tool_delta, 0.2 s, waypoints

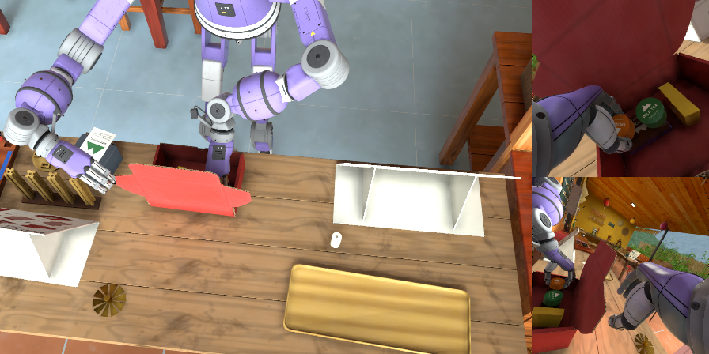R -421 1133 628, 44 90 -9, 71 -41 -57, 43, tips 15 18 125, 21 76 125, 4 76 125, -12 77 121. L -156 1287 708, 0 100 -1, 14 0 99, 42, tips 15 -18 125, 21 -74 126, 4 -75 126, -13 -69 122. Base. Camera 2142, -1 88 48, 100 2 0

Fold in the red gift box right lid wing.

R500500500500500500501i500500500m500500500r500500500 L500501513500500500485t503472493i499518496m500511497r500500500 B500500500
